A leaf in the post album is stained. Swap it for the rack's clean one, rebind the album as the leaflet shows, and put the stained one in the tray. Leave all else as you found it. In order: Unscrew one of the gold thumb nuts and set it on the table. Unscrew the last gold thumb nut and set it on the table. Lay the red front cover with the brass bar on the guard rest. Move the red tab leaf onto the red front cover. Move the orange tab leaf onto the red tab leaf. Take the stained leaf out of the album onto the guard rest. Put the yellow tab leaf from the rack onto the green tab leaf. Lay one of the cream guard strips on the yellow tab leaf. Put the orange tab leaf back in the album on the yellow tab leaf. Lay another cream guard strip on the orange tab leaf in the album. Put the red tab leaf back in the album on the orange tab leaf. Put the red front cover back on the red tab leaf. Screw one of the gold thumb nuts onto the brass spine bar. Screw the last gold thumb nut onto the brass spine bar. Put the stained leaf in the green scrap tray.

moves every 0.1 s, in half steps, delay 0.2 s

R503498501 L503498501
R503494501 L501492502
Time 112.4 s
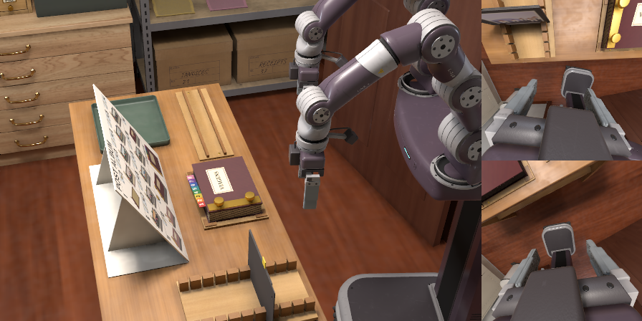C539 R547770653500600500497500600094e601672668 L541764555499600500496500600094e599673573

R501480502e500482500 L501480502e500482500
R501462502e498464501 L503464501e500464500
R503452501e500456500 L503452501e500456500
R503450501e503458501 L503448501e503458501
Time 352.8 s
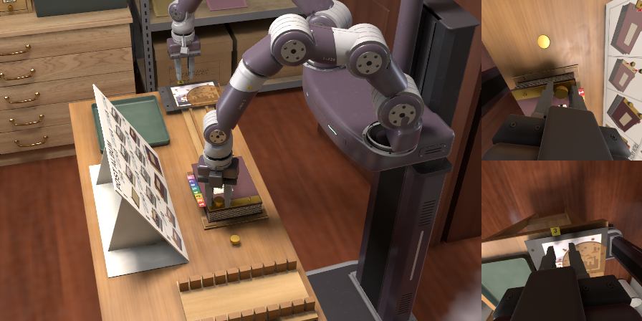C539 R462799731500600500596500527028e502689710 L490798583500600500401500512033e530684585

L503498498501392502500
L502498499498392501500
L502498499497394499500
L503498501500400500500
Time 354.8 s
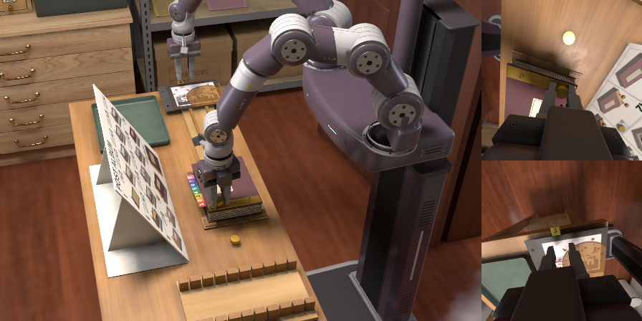C539 R462799731500600500596500527028e502689710 L490798583500600500409500459023e530684585

L503498498502608499500
L502498499502608499500
L502498499500608500500
L502498499500606500500
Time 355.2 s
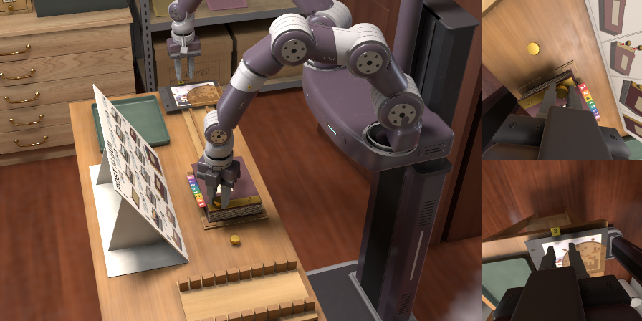C539 R462799731500600500596500527028e502689710 L490798583500600500413500549023e530684585

L502498499500608500500
L502498499500608500500
L502498499500608500500
L502498499502606499500
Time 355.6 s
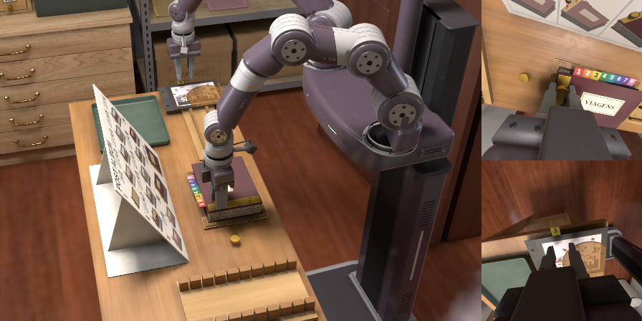C539 R462799731500600500596500527028e502689710 L490798583500600500477500597023e530684585

L502498499502606499500
L502498499501608502500
L502498499501608502500
L502498499502608499500
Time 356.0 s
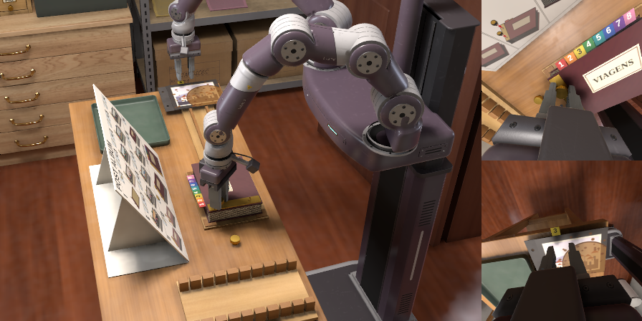C539 R462799731500600500596500527028e502690710 L490798583500600500548500588023e530684585

L502498499502606499500
L502498499502606499500
L502498499502608499500
L502498499500608500500
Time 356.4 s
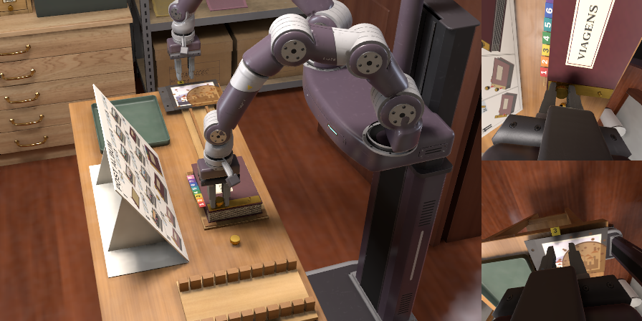C539 R462799731500600500596500527028e502690710 L490798583500600500597500524023e530684585

L502498499501606502500
L502498499502606499500
L503498498502606499500
L503498498501600502500
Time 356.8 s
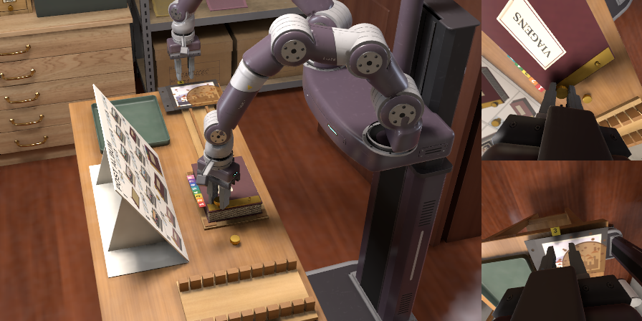C539 R462799731500600500596500527028e502690710 L490798583500600500577500436023e530684585

L503498498501562502500
hold
L503498498500502500500
hold
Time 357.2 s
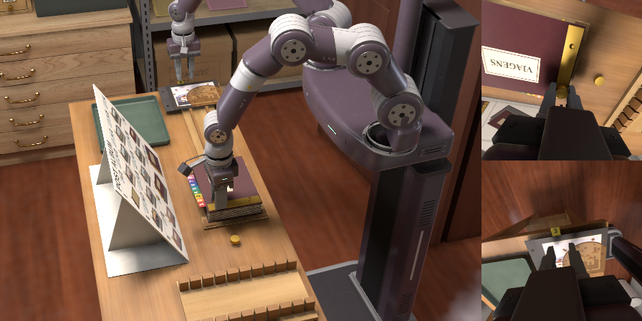C539 R462799731500600500596500527028e502689710 L490798583500600500528500404023e530684585

hold
L503498498500500500515
L503498498500500500510
hold
hold
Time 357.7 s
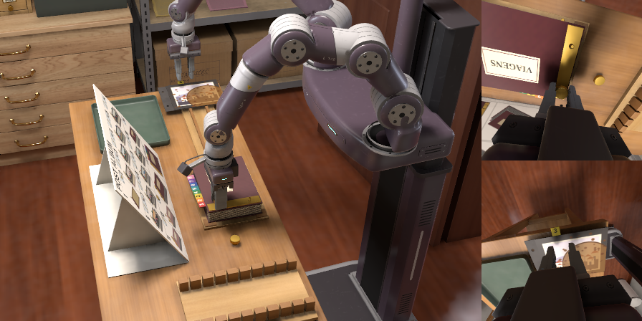C539 R462799731500600500596500527028e502689710 L490798583500600500528500404024e530684585

L503498501500492500500
L503498501500454500500
L502498499500414500500
L502498499500396500500
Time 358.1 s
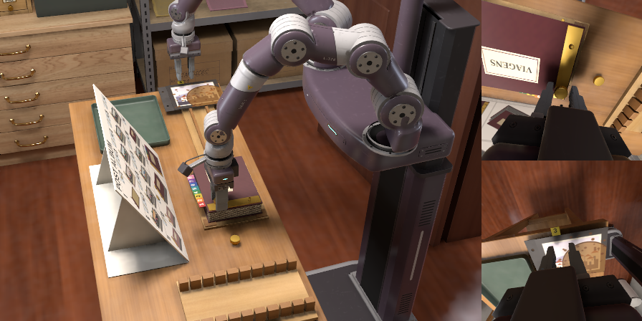C539 R462799731500600500596500527028e502689710 L491798583500600500531500405033e530684585

L502498499500394500500
L502498499498392501500
L502500499498392501500
L503500498500392500500
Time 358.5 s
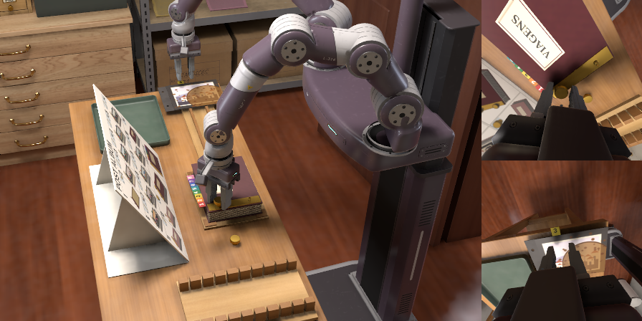C539 R462799731500600500596500527028e502689710 L490798583500600500587500450033e530684585

L503498498500392500500
L502498499500392500500
L502498499500392500500
L502498499500394500500
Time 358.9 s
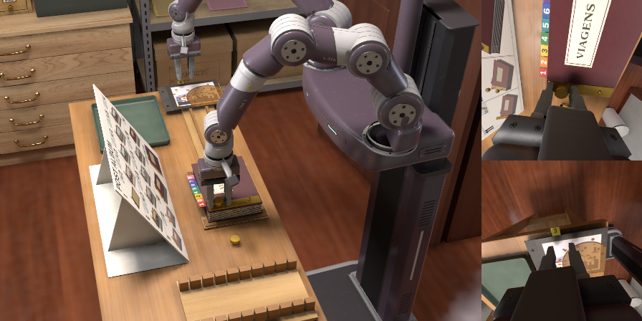C539 R462799731500600500596500527028e502689710 L490798583500600500595500531033e530684585

L502498499500392500500
L503498498500392500500
L503498498500392500500
L503500501500392500500
